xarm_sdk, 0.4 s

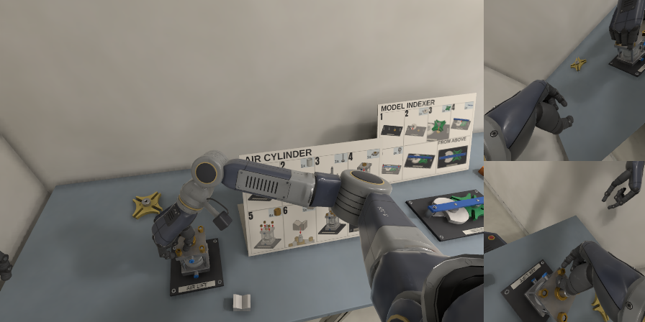R 425 34 128, 0 0 -100, -23 97 0, 9, tips 15 29 124, 15 65 125, 6 42 73, -10 41 64, -22 40 59. L 398 334 232, 1 0 -100, -94 34 -1, 12, tips 15 -28 124, 15 -66 125, 7 -44 74, -10 -40 66, -21 -39 60. Base. Head -18 42. Camera 113 -25 672, 71 -23 -67, -31 -95 0
right.set_servo_cartesian([425.2, 33.8, 128.3, -180.0, -0.2, -166.9])
right.set_gripper_position(82)
right.move_thumb(15.1, 29.2, 123.9)
right.move_index(15.2, 64.7, 125.2)
right.move_middle(6.1, 42.4, 72.7)
right.move_ring(-9.6, 40.6, 63.5)
right.move_little(-21.5, 39.6, 58.5)
left.set_servo_cartesian([397.5, 333.6, 232.2, -179.7, 0.0, -110.0])
left.set_gripper_position(105)
left.move_thumb(15.1, -28.0, 124.2)
left.move_index(15.0, -65.8, 125.4)
left.move_middle(6.6, -43.8, 74.0)
left.move_ring(-9.9, -40.2, 65.9)
left.move_little(-21.4, -39.3, 59.7)
base.move(0.0, 0.0, 0.0)
head.move(-17.9, 42.0)

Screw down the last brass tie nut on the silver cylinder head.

right.set_servo_cartesian([424.3, 34.2, 128.9, -180.0, -0.1, -162.2])
right.set_gripper_position(86)
right.move_thumb(15.1, 29.6, 124.0)
right.move_index(15.7, 63.6, 125.0)
right.move_middle(6.2, 43.8, 74.2)
right.move_ring(-9.6, 40.6, 65.5)
right.move_little(-21.5, 38.6, 59.5)
left.set_servo_cartesian([397.1, 333.7, 232.2, -179.7, 0.0, -110.1])
left.set_gripper_position(98)
left.move_thumb(15.4, -27.7, 124.2)
left.move_index(14.7, -65.7, 125.3)
left.move_middle(6.6, -43.2, 73.7)
left.move_ring(-9.9, -40.1, 65.7)
left.move_little(-20.9, -39.2, 59.1)
base.move(-0.1, -0.2, 0.0)
head.move(-17.8, 42.0)
